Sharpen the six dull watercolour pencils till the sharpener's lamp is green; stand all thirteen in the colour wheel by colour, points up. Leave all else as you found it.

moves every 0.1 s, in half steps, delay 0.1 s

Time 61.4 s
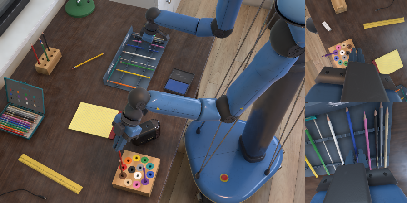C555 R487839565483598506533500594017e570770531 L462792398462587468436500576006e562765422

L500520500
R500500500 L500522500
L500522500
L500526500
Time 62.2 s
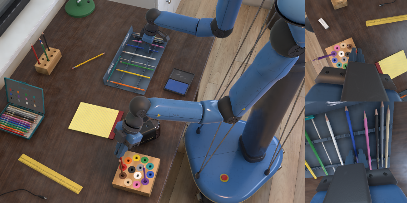C555 R487839565483598506533500594017e570770531 L463804397462587468435500576006e564766422

L500504500
R500500500500500500483
hold
hold
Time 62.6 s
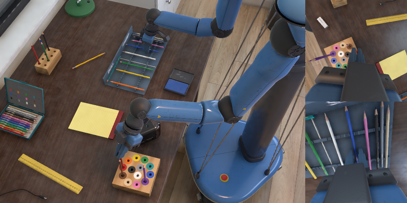C555 R487839565483598506533500594017e570770531 L463805398462587468436500576006e564766422

hold
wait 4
L500502500500500500514
L500502500500500500509
hold
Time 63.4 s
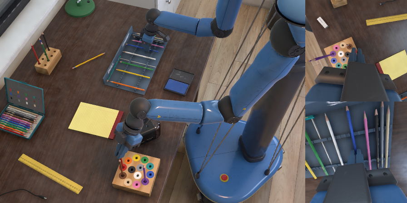C555 R487839565483598506533500594006e570770531 L463805398462587468436500576006e564766422

hold
hold
hold
R502492499 L503492501
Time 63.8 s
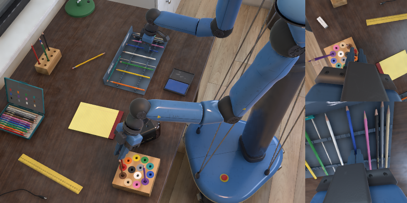C555 R487839565483598506533500594006e570770531 L463805398462587468436500576015e564766422

R506480498 L506484504
R509460497 L510472511
R511436496 L516456515
R507424472488504502500 L520452520496512501517
